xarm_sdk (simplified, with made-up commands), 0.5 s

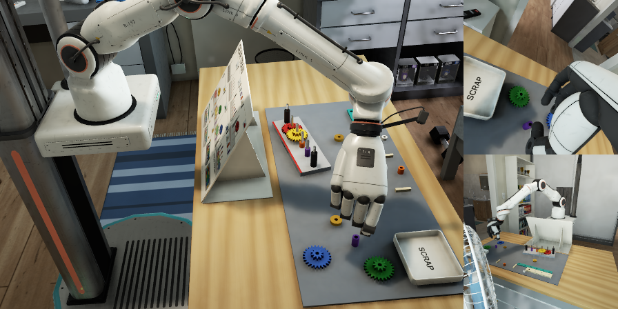R 686 -376 92, -1 1 -100, -26 -97 -1, 22, tips 24 36 154, 24 97 157, 9 62 105, -14 57 94, -30 55 85. Base. Camera 427 -1044 842, -2 78 -63, 100 -3 -7
arm.set_servo_cartesian([685.9, -375.8, 92.3, -179.7, 0.7, -15.1])
arm.set_gripper_position(136)
arm.move_thumb(23.9, 36.3, 154.5)
arm.move_index(23.9, 96.8, 156.6)
arm.move_middle(9.1, 62.1, 105.2)
arm.move_ring(-14.0, 57.2, 94.1)
arm.move_little(-30.1, 55.3, 84.6)
base.move(0.0, 0.0, 0.0)

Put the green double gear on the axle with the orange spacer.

arm.set_servo_cartesian([704.2, -451.1, 59.4, -179.9, -0.2, -10.0])
arm.set_gripper_position(139)
arm.move_thumb(24.0, 36.1, 154.5)
arm.move_index(23.9, 97.3, 156.6)
arm.move_middle(9.1, 62.1, 105.4)
arm.move_ring(-14.2, 57.4, 94.1)
arm.move_little(-29.7, 55.2, 84.7)
base.move(0.1, -0.1, 0.0)
